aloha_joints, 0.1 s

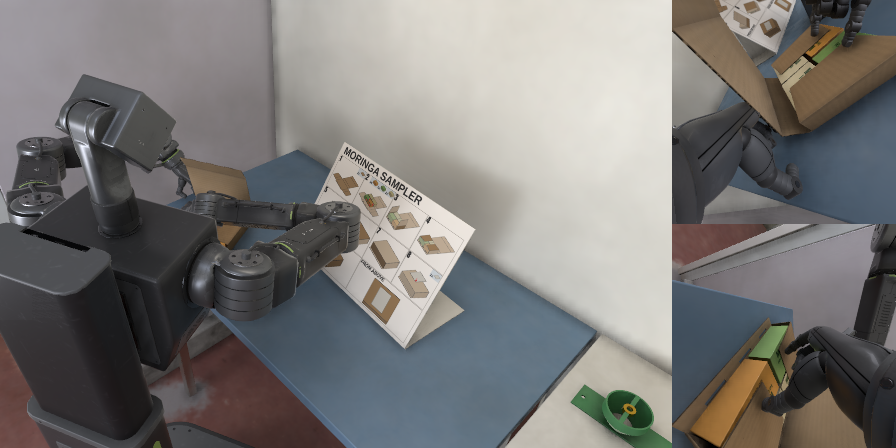R joints 76 17 -95 119 31 -59 12, 415 121 849, 59 3 -81, -4 100 1, 46, tips 10 0 104, 12 81 105, 5 37 63, -8 34 56, -18 33 50. L joints 80 50 -91 78 120 -62 -67, 551 224 820, 0 0 -100, -12 99 0, 32, tips 12 -9 91, 13 -70 92, 5 -36 63, -8 -33 56, -18 -33 50. Torso joints 629. Base. Camera -468 -543 1709, 75 25 -62, 34 -94 4
[1.394, 0.879, -1.591, 1.353, 2.095, -1.080, -1.177, 0.39, 0.012, -0.009, 0.091, 0.013, -0.070, 0.092, 0.005, -0.036, 0.063, -0.008, -0.033, 0.056, -0.018, -0.033, 0.050, 1.332, 0.292, -1.661, 2.077, 0.547, -1.022, 0.205, 0.57, 0.010, 0.000, 0.104, 0.012, 0.081, 0.105, 0.005, 0.037, 0.063, -0.008, 0.034, 0.056, -0.018, 0.033, 0.050, 0.629, 0.000, 0.000, 0.000]

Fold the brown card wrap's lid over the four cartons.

[1.410, 0.948, -1.608, 1.478, 2.081, -1.051, -1.124, 0.40, 0.012, -0.009, 0.091, 0.013, -0.070, 0.092, 0.005, -0.036, 0.063, -0.008, -0.033, 0.056, -0.018, -0.033, 0.049, 1.323, 0.294, -1.671, 2.060, 0.550, -1.009, 0.199, 0.38, 0.020, 0.004, 0.105, 0.017, 0.076, 0.107, 0.005, 0.037, 0.063, -0.009, 0.034, 0.056, -0.018, 0.033, 0.050, 0.627, 0.000, 0.000, 0.000]
